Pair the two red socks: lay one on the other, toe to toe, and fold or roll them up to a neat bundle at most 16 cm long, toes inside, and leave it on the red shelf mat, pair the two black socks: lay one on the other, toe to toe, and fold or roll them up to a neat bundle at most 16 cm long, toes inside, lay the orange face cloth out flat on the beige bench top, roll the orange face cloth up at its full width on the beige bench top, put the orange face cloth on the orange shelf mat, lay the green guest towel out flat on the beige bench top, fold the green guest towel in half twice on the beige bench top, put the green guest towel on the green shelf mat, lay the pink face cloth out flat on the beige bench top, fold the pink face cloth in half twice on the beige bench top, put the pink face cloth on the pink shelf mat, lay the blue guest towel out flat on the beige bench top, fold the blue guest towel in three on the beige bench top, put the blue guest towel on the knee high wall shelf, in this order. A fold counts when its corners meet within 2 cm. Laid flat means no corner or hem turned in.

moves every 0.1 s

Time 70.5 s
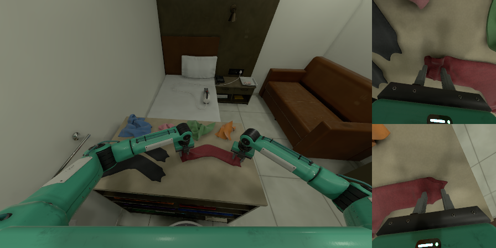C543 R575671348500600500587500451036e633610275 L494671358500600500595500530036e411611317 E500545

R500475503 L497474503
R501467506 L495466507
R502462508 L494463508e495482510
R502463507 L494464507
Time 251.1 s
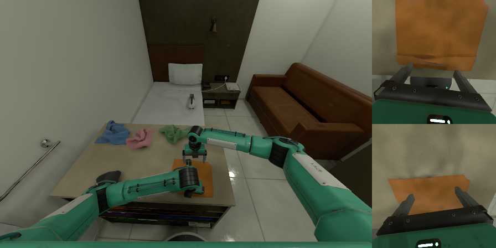C540 R509669354500599486600500498108e592597320 L502668312502599516599500486108e410635293 E500542

R492512500499511500500 L507512496501491499500
R495511500 L505512497501497500500
R498511499 L501511499
R499511499 L500511499
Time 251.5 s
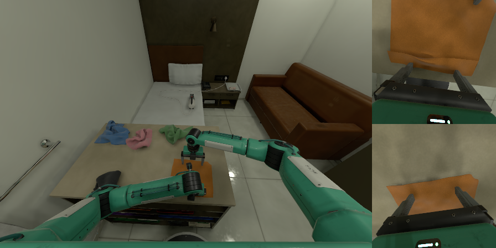C540 R507674354499599486600500492108e589601320 L503674312501599517600500492108e413638290 E500542

R499510499 L500510499
R500509499 L500510499
R500505499 L499506500
L499502499
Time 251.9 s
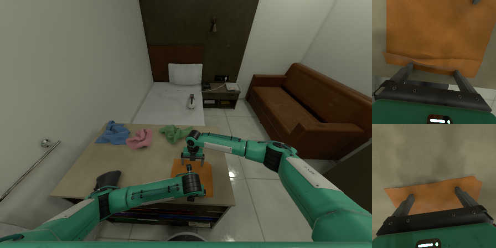C540 R507677354499599486600500492108e588603320 L503677312502598517600500492108e412638289 E500542

R501503499
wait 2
R501503503
R501503506
R501503508
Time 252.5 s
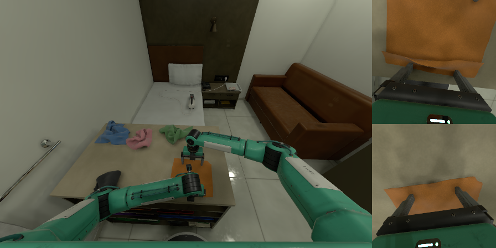C540 R507677356499599486600500492108e587603320 L503677312502598517600500492108e412638290 E500542

R502503508
R502503509
R502503509e496497503
R502503508
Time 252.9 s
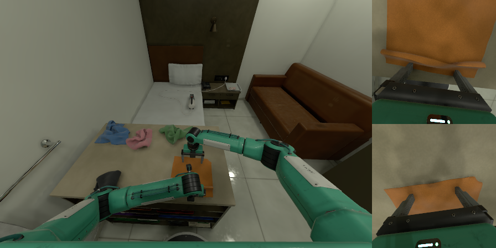C540 R507677360499599486600500492108e586601321 L503676312502598517600500492108e412638290 E500542

R502503509
R502503509
R502503508
R502503508
